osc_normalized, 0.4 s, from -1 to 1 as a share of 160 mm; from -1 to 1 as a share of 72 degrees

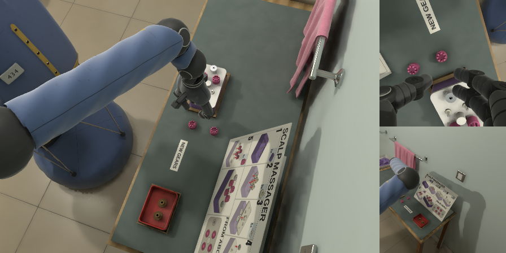R 685 152 115, 0 1 -100, -96 28 0, 33, tips 0 -28 176, 15 27 178, -15 27 178. Camera 942 -239 1114, -23 30 -93, 87 48 -5

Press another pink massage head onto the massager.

[-0.006, -0.125, -0.184, -0.005, -0.003, 0.101, 0.57, 0.000, 0.000, 0.000, 0.000, 0.000, 0.000, 0.000, 0.000, 0.000]
